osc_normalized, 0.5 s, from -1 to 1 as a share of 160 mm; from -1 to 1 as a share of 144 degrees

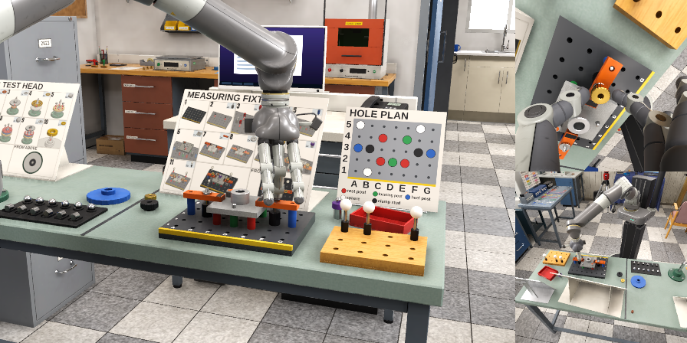R 722 -34 85, -4 -7 -100, -53 -85 8, 32, tips 0 -29 175, 30 111 168, 0 27 178, -30 109 169. Base. Camera -62 -912 440, 62 74 -26, 77 -64 1

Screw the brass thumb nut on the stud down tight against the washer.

[0.002, 0.000, -0.001, -0.001, 0.000, 0.412, 0.57, 0.000, 0.000, 0.000, 0.000, 0.041, -0.036, 0.000, 0.000, 0.000, 0.000, 0.070, -0.055, 0.000, 0.000, 0.000]
